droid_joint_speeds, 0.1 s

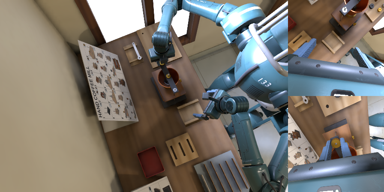R joints 71 58 -57 118 -91 109 -25, 394 -257 197, -1 0 -100, -99 15 1, 26. L joints 100 37 -83 139 -98 73 -129, 317 17 238, 28 -41 -87, -82 -58 0, 110. Torso joints 379. Base. Camera 576 215 1241, -3 -31 -95, -93 37 -9

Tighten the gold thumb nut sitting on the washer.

[-0.02, 0.00, 0.03, 0.01, -0.01, 0.00, 1.48, 0.79, 0.00, 0.00, 0.00, 0.00, 0.00, 0.00, 0.00, 0.00, 0.000, 0.000, 0.000, 0.00]
